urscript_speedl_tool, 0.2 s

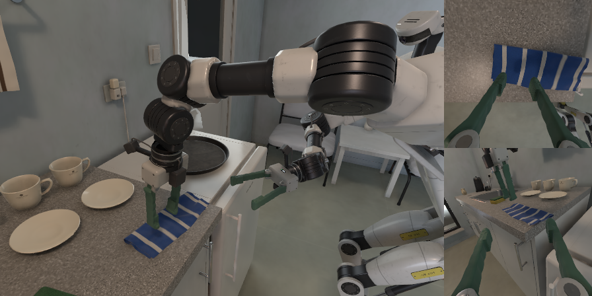R 85 452 621, -89 10 -44, -44 0 90, 110. L -126 427 484, -12 99 6, 55 1 84, 46. Camera 1412, 2 45 89, 100 -4 0

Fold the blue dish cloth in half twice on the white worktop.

speedl(in_tool([0.000, 0.002, 0.000, 0.00, 0.00, 0.00]), a=5) # right
rq_move(29) # right
speedl(in_tool([0.072, 0.161, -0.071, -0.04, -0.39, -0.05]), a=5) # left
rq_move(138) # left
